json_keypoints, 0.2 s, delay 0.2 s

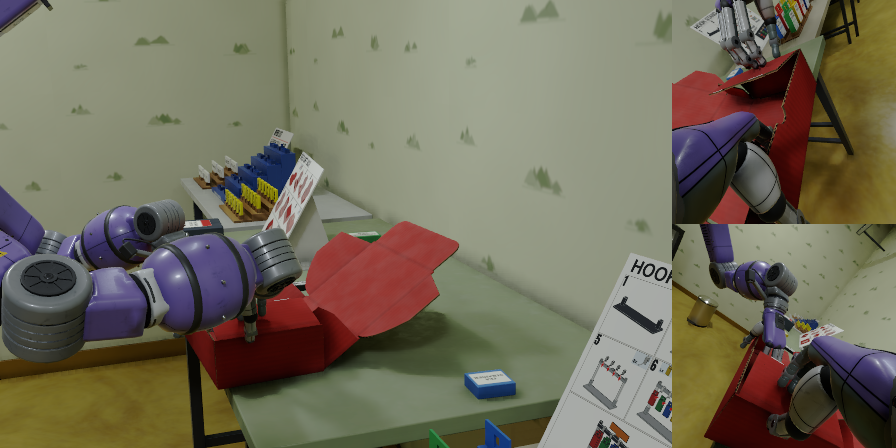R 544 -124 897, 2 38 -93, 4 93 38, 36, tips 15 21 124, 21 72 126, 4 72 125, -13 73 122. L 490 46 821, -4 5 -100, -66 75 6, 96, tips 15 8 124, 21 -106 124, 3 -105 125, -13 -107 121. Base. Camera 344 -1295 1305, 28 94 -21, 96 -29 -3
{"right": {"points": [541.1, -168.6, 1008.4, 542.7, -149.7, 886.6, 545.0, -97.4, 907.8], "thumb": [15.0, 20.9, 124.1], "index": [21.0, 72.2, 125.8], "middle": [3.8, 72.5, 125.4], "ring": [-12.5, 72.8, 121.8]}, "left": {"points": [494.8, 39.5, 940.6, 452.2, 89.2, 824.5, 528.7, 2.3, 817.2], "thumb": [15.4, 8.1, 123.6], "index": [21.0, -105.5, 124.3], "middle": [3.4, -105.1, 125.3], "ring": [-12.7, -106.7, 121.5]}, "base": [0.0, 0.0, 0.000]}

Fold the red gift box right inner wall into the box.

{"right": {"points": [541.7, -168.6, 1005.6, 543.3, -149.4, 884.0, 545.6, -98.3, 904.7], "thumb": [15.1, 20.7, 124.1], "index": [20.7, 69.3, 125.5], "middle": [3.8, 72.8, 125.5], "ring": [-12.5, 73.0, 121.8]}, "left": {"points": [494.3, 33.5, 941.4, 442.7, 78.4, 828.8, 524.1, 7.8, 815.7], "thumb": [15.2, 7.8, 123.2], "index": [21.0, -105.0, 124.6], "middle": [3.6, -85.7, 127.5], "ring": [-12.7, -106.4, 121.2]}}
